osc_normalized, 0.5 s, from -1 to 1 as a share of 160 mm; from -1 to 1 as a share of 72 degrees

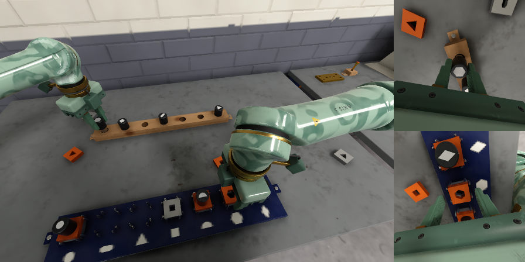R 318 -87 61, 1 1 -100, -98 -20 -1, 60. L 539 321 67, 0 -1 -100, 95 -31 1, 29. Base. Head 0 49. Camera 173 1 442, 66 0 -75, 0 -100 0

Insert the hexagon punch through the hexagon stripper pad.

[0.146, -0.437, 0.296, -0.006, 0.000, 0.050, -0.09, -0.234, -0.431, 0.396, -0.001, 0.004, 0.105, 0.61, 0.000, 0.000, 0.000, 0.000, 0.000]
